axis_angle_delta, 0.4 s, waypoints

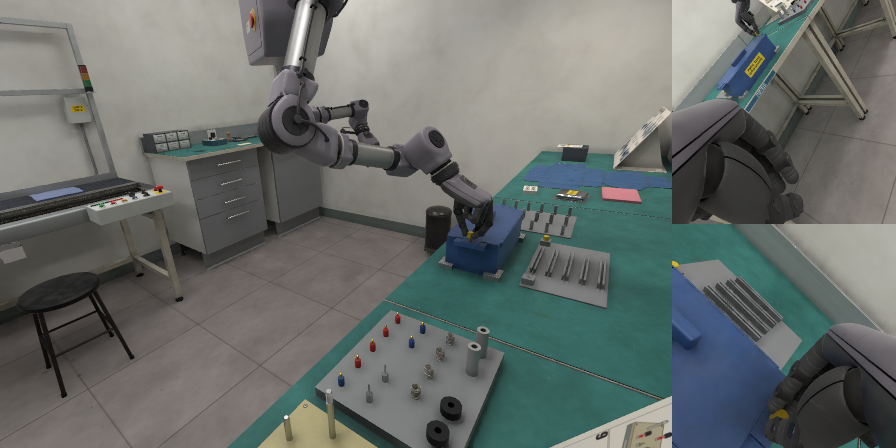R 277 -437 112, 0 -3 -100, 63 -77 2, 4, tips 15 35 124, 21 53 126, 5 55 126, -12 43 55, -28 40 51. L 408 324 133, 5 -9 -99, 10 99 -9, 8, tips 15 -35 124, 21 -58 125, 5 -58 125, -11 -40 66, -27 -38 59. Base. Camera -273 -985 427, 34 87 -36, 92 -39 -6

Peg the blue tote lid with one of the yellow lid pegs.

right position: -0.1 0.0 -0.4; gripper: 0.0; thumb: 0.3 2.1 -0.8; index: -0.1 -1.0 -0.4; middle: 0.0 -1.1 -0.6; ring: 0.0 0.0 0.0; little: 0.0 0.0 0.0
left position: 0.0 0.0 0.0; gripper: 0.8; thumb: 0.0 0.0 0.0; index: 0.0 0.0 0.0; middle: 0.0 0.0 0.0; ring: 0.0 0.0 0.0; little: -0.1 0.0 0.0
base: 0.0 0.0 0.0
